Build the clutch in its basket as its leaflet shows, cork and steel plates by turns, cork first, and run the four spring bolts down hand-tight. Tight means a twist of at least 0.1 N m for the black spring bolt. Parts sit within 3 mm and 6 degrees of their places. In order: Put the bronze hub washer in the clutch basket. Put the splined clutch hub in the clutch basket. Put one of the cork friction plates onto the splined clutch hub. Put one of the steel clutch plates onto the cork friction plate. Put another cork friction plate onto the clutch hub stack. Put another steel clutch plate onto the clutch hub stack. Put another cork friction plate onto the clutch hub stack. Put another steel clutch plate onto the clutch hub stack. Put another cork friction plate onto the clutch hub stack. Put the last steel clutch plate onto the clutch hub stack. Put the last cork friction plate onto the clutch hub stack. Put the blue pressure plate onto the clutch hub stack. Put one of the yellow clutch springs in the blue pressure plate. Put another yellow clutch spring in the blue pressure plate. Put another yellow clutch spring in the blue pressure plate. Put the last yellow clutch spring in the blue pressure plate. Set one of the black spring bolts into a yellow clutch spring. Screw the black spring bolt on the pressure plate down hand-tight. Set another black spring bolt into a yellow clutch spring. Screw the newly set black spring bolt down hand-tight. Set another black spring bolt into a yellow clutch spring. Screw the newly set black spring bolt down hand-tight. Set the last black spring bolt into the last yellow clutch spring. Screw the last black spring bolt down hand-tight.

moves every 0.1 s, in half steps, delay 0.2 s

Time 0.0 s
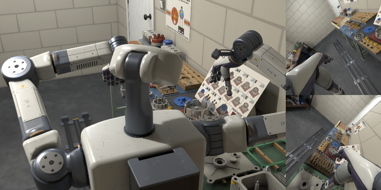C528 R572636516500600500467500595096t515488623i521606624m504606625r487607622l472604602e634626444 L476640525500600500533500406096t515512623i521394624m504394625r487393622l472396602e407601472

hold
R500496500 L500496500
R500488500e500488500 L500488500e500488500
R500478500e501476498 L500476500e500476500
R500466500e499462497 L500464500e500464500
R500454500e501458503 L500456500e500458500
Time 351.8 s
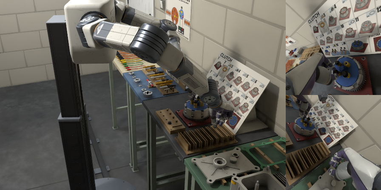C528 R576684527500600500572500569010t515534624i523559625m506559626r490540566l479539559e506581482 L562696609499600500441499420000t515464624i516441626m506457573r490460565l479461559e530625666

L500500500498562499500m500500497r500500497l501500497
L501500498497564501500m500500497r500500497l500500498e506466545
L502500497499562502500m500500497r500500497l500500498
L501500494499560502500
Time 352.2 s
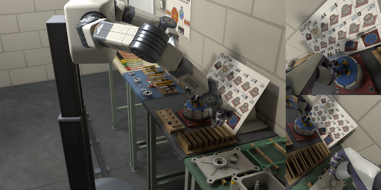C528 R575684528500600500572500569010t515534624i523559625m506559626r490540566l479539559e506581482 L561696609499600500418499442000t519464624i516442626m506456569r490460561l479461555e530623672

L501500494498558499500t497468484m500500497r500499497l500499498
L501500494498556499500
L493502503499550502500t498481489i506529483m500500497l500499498e497472540
L492500505499548502500m500499497r500499499l500499499
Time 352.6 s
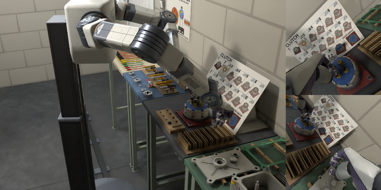C528 R576685527500600500572500569010t515534624i523559625m506559626r490540566l479539559e506581482 L563696608499600500402499479000t522451620i517448624m506456566r490460558l479460553e531617679

L492500505499544502500t492508504i499496501m500500509r500501509l500501508
L493502503499540502500t491507505
L493502503500526500500
Lt491517504i499495500m500500502r500500502l500500502
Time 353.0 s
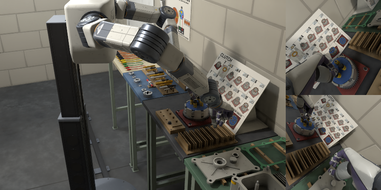C528 R576685527500600500572500569010t515534624i523559625m506559626r490540566l479539559e506581482 L562695608499600500401499510000t523451620i516445625m506457569r491460561l479460556e530612686

Lt490526503i499493500m500500501
L499506506501498503500t489530502r500499500
Lt489531502
L501502505500498500500t495514500
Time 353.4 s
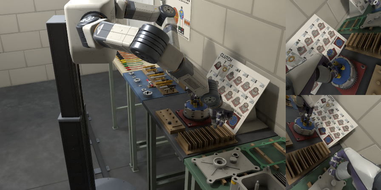C528 R576685527500600500572500569010t515534624i523559625m506559626r490540566l479539559e506581482 L562695607499600500402499519000t519462623i515437626m506456574r490460566l478461560e530611688

Lt502498500
Lt504491500
Lt503491500
Lt502495500
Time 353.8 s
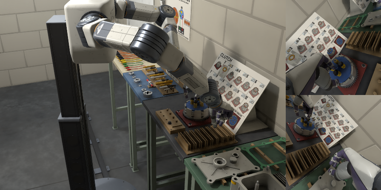C528 R576684528500600500572500569010t515534624i523559625m506559626r490540566l479539559e506581482 L562696609498600500402498517019t512480624i515435626m506456574r490459566l478461560e530611688

L500500500500492500500
L500500500500458500500e505518473
L500500500500422500500t500499500
L499500497500400500500e506548427
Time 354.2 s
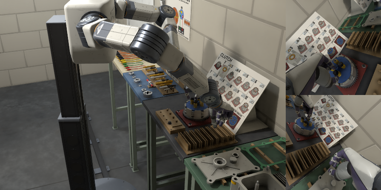C528 R576684527500600500572500569010t515534624i523559625m506559626r490540566l479539559e506581482 L562696609498600500401498516012t515473624i515435626m506456574r490459566l478461560e530611688

L501502498503392499500t500496500i501507500
L500500500503390499500t500495500e501546417
L499500502503398499500i501507499
L499500502502430501500t500496500i500502499
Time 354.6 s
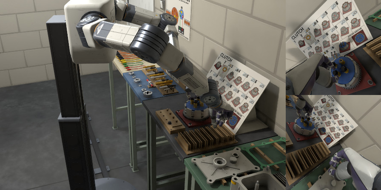C528 R576685527500600500572500569010t515534624i523559625m506559626r490540566l479539559e506581482 L562696608499600499414498449008t515471624i515438626m506456574r490459566l478461560e531620676

L498500503502468501500t500496500
Lt500496500
Lt500495498i501506498
Lt501482493i503519493m500500497r500500498l501500498
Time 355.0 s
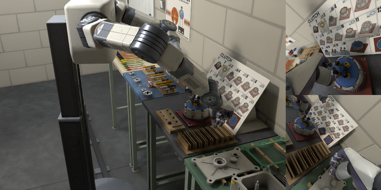C528 R576685527500600500572500569010t515534624i523559625m506559626r490540566l479539559e506581482 L562696609499600499441499419003t515466625i516440625m506456574r490459566l478461560e530626667

L500500500500504500500t503471486i506530485r500500497
L500500500500526500500t504468484i507532483m500500497l501500497
L500500500500550500500m500500497r500500497e506476534
L500500500500564500500t503469485m500500497r500500497l500500498
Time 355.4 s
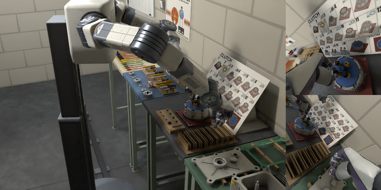C528 R576685527500600500572500569010t515534624i523559625m506559626r490540566l479539559e506581482 L562696609499600499440499420000t515464624i516442625m506456572r490459564l479461558e530626667

L500500500497564501500m500500497l500500498
L501500498497562501500i507532483m500500497r499500497l500500498e503470546
L502500497497558501500
L502500497500556500500t496470485m500500497r500499497l500499498
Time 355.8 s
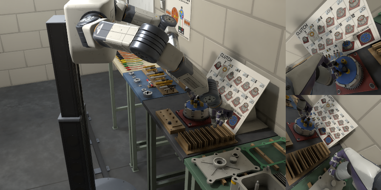C528 R575684528500600500572500569010t515534624i523559625m506559626r490540566l479539559e506581482 L561696609499600500413499451000t521464624i516442625m507456569r491460561l479461555e531621674

L500500496500554500500
L493502503499550502500t497482490m500500497r500499498l500499498e496474537
L492500505499548502500i506527485m500500497l500499498
L492500505499544502500t492509505i499494502m500501509r500501508l500501507
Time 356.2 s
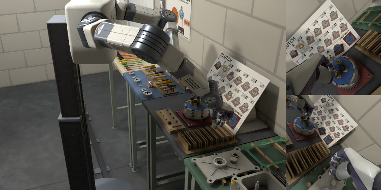C528 R576685527500600500572500569010t515534624i523559625m506559626r490540566l479539559e506581482 L563696608499600500401499487000t523451619i517448623m507456566r490459558l479460553e531616682

L493502503500540500500t491508506r500501509
L493504503500526500500t491507505
Lt491518504i499495500r500500502
Lt490527503i499494500
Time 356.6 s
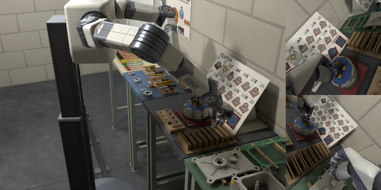C528 R576685527500600500572500569010t515534624i523559625m506559626r490540566l479539559e506581482 L562695608499600500401499517000t523450621i516442626m507457573r490460565l478461559e530611688

L498506508501496503500t490532503
L497508510t489534503i500496500
Lt488533503
Lt498505501
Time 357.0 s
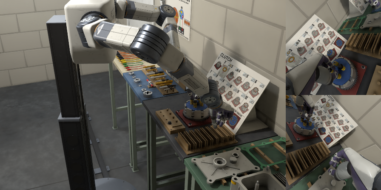C528 R576685527500600500572500569010t515534624i523559625m506559626r490540566l479539559e506581482 L562695608498600500402498519006t518467623i515436626m507457574r490460566l478461560e530611688

Lt503491501
L501500498500498500500t505487501
Lt503490500
hold
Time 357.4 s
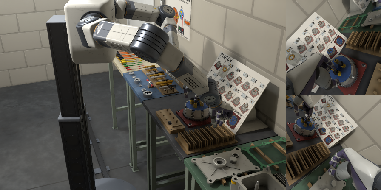C528 R575684528500600500572500569010t515534624i523559625m506559626r490540566l479539559e506581482 L561696609498600500402498518018t513479625i515435626m507457574r490460566l478461560e530611689

L500500500500478500500e505506484
L500500500500438500500
L500500500501408498500e508542435
L501500498503394499500
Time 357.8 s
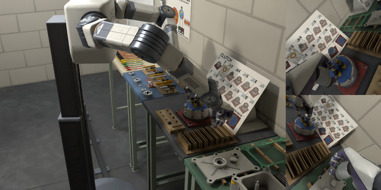C528 R576684528500600500572500569010t515534624i523559625m506559626r490540566l479539559e506581482 L562696609498600500400498507011t515472625i515435626m507457574r490460566l478461560e530612688

L501500498503390499500t500495500i500505500e501548419
L498502499502388501500
L499500502503412499500t500494500i500506500
L498500499503450499500t500494500i500506500
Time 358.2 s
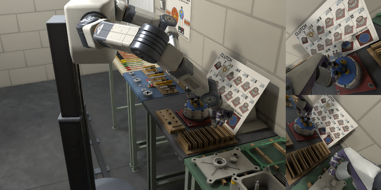C528 R576685527500600500572500569010t515534624i523559625m506559626r490540566l479539559e506581482 L562696609499600499420498440008t515470625i515437626m507457574r490460566l478461560e531621675

Lt500495500i501506500
Lt501494498i501507498
Lt503482493i504520492m500500498r500499498l501500498
Lt504470486i506530484m500500497r500500497
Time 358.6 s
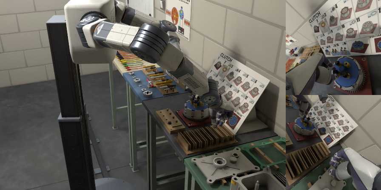C528 R576684527500600500572500569010t515534624i523559625m506559626r490540566l479539559e506581482 L562696609500600500442499418001t515465625i515440627m507457574r490460566l478461560e530626666

L500500500499514502500t504466483i506533481m500500497l501500497
L501500498499540502500t504466483i506534481m500500497r500500497e507476527
L501500498500558500500m500500497r500500497l500500498
L501500498498566499500m500500497l500500498
L501500498497564501500i507533482m500500497r500500497l500500498
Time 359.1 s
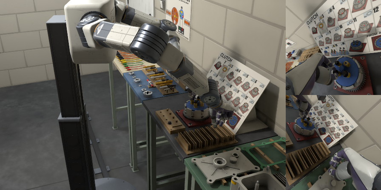C528 R576684527500600500572500569010t515534624i523559625m506559626r490540566l479539559e506581482 L562696609499600500437499422000t516464624i516442625m507457571r490460563l479460557e530625668

L502500497497562501500e501472545
L503500495498558499500t498467483m500500497r500499497l500499498
L501500494498556499500
L498500499500552500500t494473487i506529485m500500497l500499498e498472538
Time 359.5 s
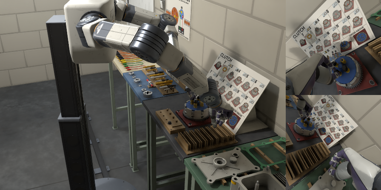C528 R575684528500600500572500569010t515534624i523559625m506559626r490540566l479539559e506581482 L561696609499600500409499459000t522463624i516442625m507456567r491460559l479460554e531619677

L493500503499552502500t497483490i506526485r499499498l500499498
L492500505499548502500t497481489i506528484m500499498
L493502503499544502500t492507505i499495502m499500510r500501509l500502508
L495502501499534502500
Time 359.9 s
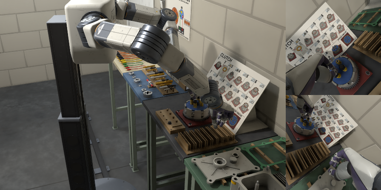C528 R576685527500600500572500569010t515534624i523559625m506559626r490540566l479539559e506581482 L562695608499600500400499495000t523450620i517447624m507456564r490459557l478459552e531614684

hold
Lt491524503i499492499r500500502
Lt490526502r500500501
L498506508502496501500t489532502
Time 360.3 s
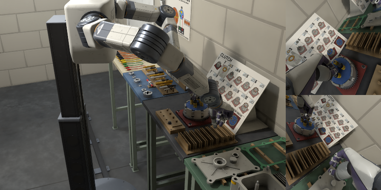C528 R576685527500600500572500569010t515534624i523559625m506559626r490540566l479539559e506581482 L562695608498600500402499518000t523450622i516442626m506457573r490460565l478461559e530611688

Lt489528501
Lt497508500
Lt502495500
Lt504490501
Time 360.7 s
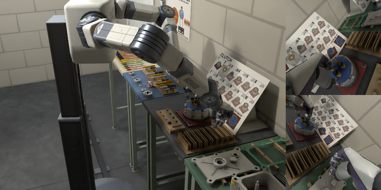C528 R576684527500600500572500569010t515534624i523559625m506559626r490540566l479539559e506581482 L562696609498600500401498517019t512479624i515435625m506456574r490460566l478461560e530612688

Lt503492501
hold
L500500500500478500500e504506486
L500500500500440500500
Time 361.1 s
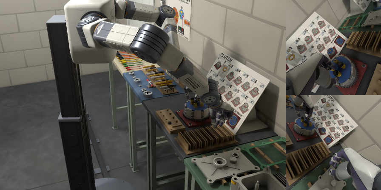C528 R576685527500600500572500569010t515534624i523559625m506559626r490540566l479539559e506581482 L562696609498600500401498517013t514474624i515435625m506456574r490460566l478461560e530612688

L498500499500408500500e507542437
L501500498501394498500
L501500498503392499500t500494500i500504501e502548418
L500500500503390499500
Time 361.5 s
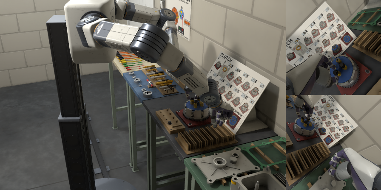C528 R576684528500600500572500569010t515534624i523559625m506559626r490540566l479539559e506581482 L562696609498600499402498483012t515472625i515435625m506456574r490460566l478461560e530616682

L499498502503410499500t500494500i500505500
L497500501502448501500t500494500i501507500
Lt500494500i501507500
Lt500498499i500503499
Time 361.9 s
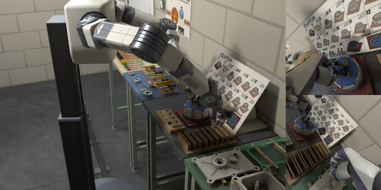C528 R576685527500600500572500569010t515534624i523559625m506559626r490540566l479539559e506581482 L562696608499600499436499424004t515467625i515439626m506456574r490460566l478461560e530625668

Lt502487495i503514494m500500499r500500498l501500498
Lt503474488i505526487m500500497r500500497l501500497
L500500500500514500500t504465482i507534481
L500500500500538500500t504466483i506533482m500500497r500500497l501500497e506478525
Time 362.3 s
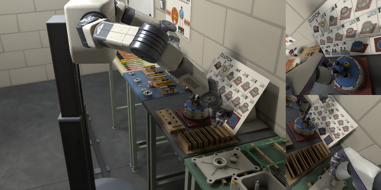C528 R576684527500600500572500569010t515534624i523559625m506559626r490540566l479539559e506581482 L562696609499600499442499419001t515465625i516441626m506456574r490460566l479461560e529626666

L500500500500558500500m500500497r500500497
L500500500500564500500m500500497l501500497
L501500498498564499500m500500497r500500497
L502500497497562501500e503468546
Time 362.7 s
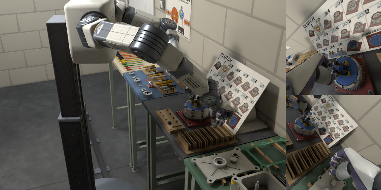C528 R576684527500600500572500569010t515534624i523559625m506559626r490540566l479539559e506581482 L561696609499600500426499433000t517463624i516442625m506456570r491460562l479461556e530623670

L502500497497558501500t498468484m500500497r499500497l500500498
L502500497499556502500
L498502503502552501500t498476487m500500497r499499498l500499498
L493500503500550500500t497482489m500500497l500499499e497474536
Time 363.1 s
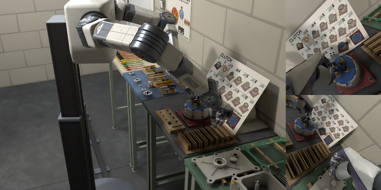C528 R576684528500600500572500569010t515534624i523559625m506559626r490540566l479539559e506581482 L562695608499600499405499470000t522454621i517446624m506456567r491460559l480461554e531618679

L492500505497546501500t492508505i499494502m500501509r500499508l500500507
L493500503499542502500
L496502502499532502500t491507505
L498504503500516500500t493502501i502510497m500499501r500500502
